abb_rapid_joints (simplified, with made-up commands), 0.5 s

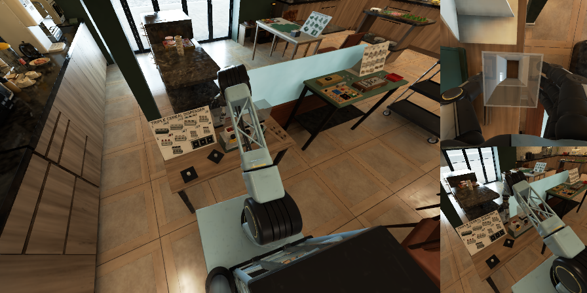R joints 3 64 -15 61 31 63 -32, 909 -80 128, -3 25 -97, 100 10 0, 96, tips 0 -64 176, 30 54 178, 0 55 178, -30 55 178. Torso joints 556. Base. Camera 11 181 938, 57 -18 -80, -30 -96 0
MoveAbsJ [2.7,64.1,-14.9,61.4,31.2,63.3,-31.8], v10, fine, tool0;
g_MoveTo 95.7;
Set_thumb [0.0,-63.7,175.8];
Set_index [30.3,53.6,178.2];
Set_middle [0.0,55.3,177.9];
Set_ring [-30.3,54.7,178.0];
Set_torso [555.8];
Set_base [0.0,0.0,0.0];

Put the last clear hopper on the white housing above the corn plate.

MoveAbsJ [2.7,63.2,-14.9,61.7,30.9,63.8,-31.6], v30, fine, tool0;
g_MoveTo 75.1;
Set_thumb [0.0,-31.8,172.9];
Set_index [30.3,39.2,177.2];
Set_middle [0.0,39.4,176.9];
Set_ring [-30.3,38.5,177.0];
